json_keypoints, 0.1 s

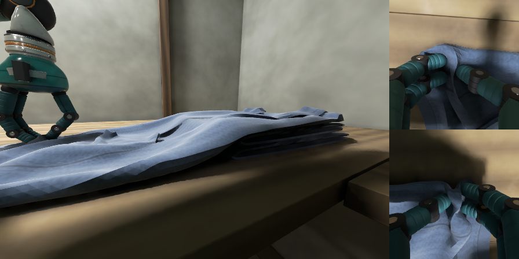R 264 197 837, -2 4 -100, -33 94 5, 10, tips 0 -12 143, 12 15 145, -12 14 145. L 467 278 836, -1 4 -100, 33 -94 -5, 10, tips 0 11 141, 12 -16 145, -12 -15 145. Base. Head -5 10. Camera 179 -8 894, 98 -9 -17, -9 -100 0
{"right": {"points": [266.6, 191.2, 957.1, 269.0, 182.6, 836.6, 259.4, 210.4, 838.0], "thumb": [0.0, -12.3, 142.7], "index": [11.5, 14.7, 144.8], "middle": [-11.5, 13.9, 145.1]}, "left": {"points": [468.2, 272.3, 956.0, 471.7, 263.6, 835.4, 461.8, 291.7, 836.8], "thumb": [0.0, 11.1, 141.5], "index": [11.5, -16.5, 145.1], "middle": [-11.5, -15.2, 145.0]}, "base": [0.0, 0.0, 0.000], "head": [-0.088, 0.173]}

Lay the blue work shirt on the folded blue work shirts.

{"right": {"points": [268.7, 187.4, 954.1, 272.2, 175.4, 833.2, 259.7, 211.4, 835.3], "thumb": [0.0, -17.3, 145.7], "index": [11.5, 15.7, 146.8], "middle": [-11.5, 15.9, 147.1]}, "left": {"points": [469.9, 269.2, 951.9, 472.5, 261.5, 831.3, 462.5, 289.8, 833.0], "thumb": [0.0, 11.1, 143.5], "index": [11.5, -13.5, 145.1], "middle": [-11.5, -12.2, 145.0]}, "base": [0.0, -0.1, 0.000], "head": [-0.087, 0.173]}
